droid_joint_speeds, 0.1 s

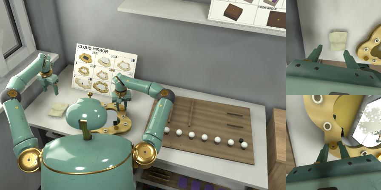R joints 135 29 -108 90 -102 101 -161, 603 -142 51, 0 0 -100, -11 99 0, 33. L joints 147 28 -125 61 -91 111 -39, 674 269 141, 0 -1 -100, -46 -89 0, 70. Torso joints 105. Base. Camera -585 -162 1163, 76 -7 -65, -7 -100 2

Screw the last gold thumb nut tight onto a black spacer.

[0.00, 0.00, 0.00, 0.00, 0.00, 0.00, 0.00, 0.70, 0.00, 0.00, 0.00, 0.00, 0.00, 0.00, 0.00, 0.37, 0.000, 0.000, 0.000, 0.00]
